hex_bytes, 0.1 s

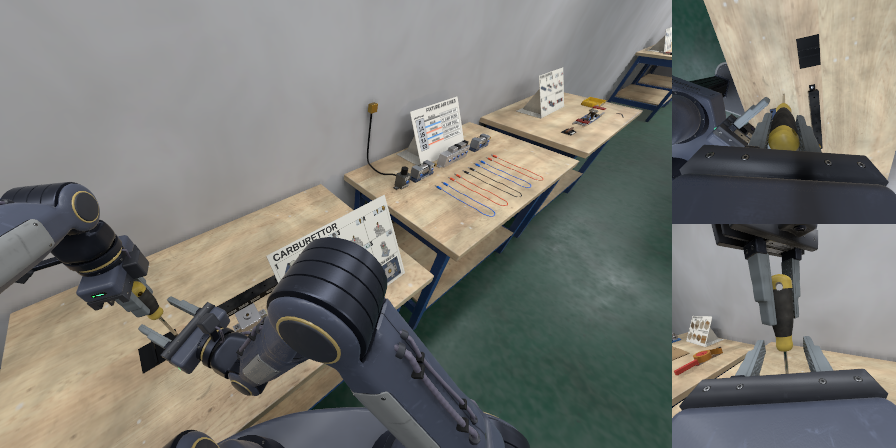R -347 486 246, -92 -6 40, 40 0 92, 54. L -365 441 254, 0 100 0, -36 0 93, 33. Base. Camera 771, 0 69 73, 100 0 0

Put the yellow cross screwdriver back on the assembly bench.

7FD7FF83180080080081A800800800800800800B87800800800
